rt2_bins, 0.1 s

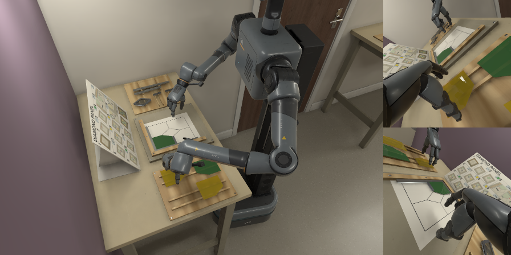R 424 -107 64, 9 9 -99, 74 66 13, 41, tips 17 7 124, 27 86 125, 6 43 74, -13 40 66. L 495 259 49, 11 0 -99, -21 98 -2, 96, tips 17 9 123, 29 -103 124, 6 -104 124, -13 -40 66. Base. Camera 539 942 1061, -13 -67 -73, -98 18 0

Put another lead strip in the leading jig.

0 127 111 128 127 131 107 147 128 128 128 128 128 128 128 128 128 128 128 128 128 128 128 128 128 128 0 128 128 128 128 128 128 128 128 128 128 128 128 128 128 128
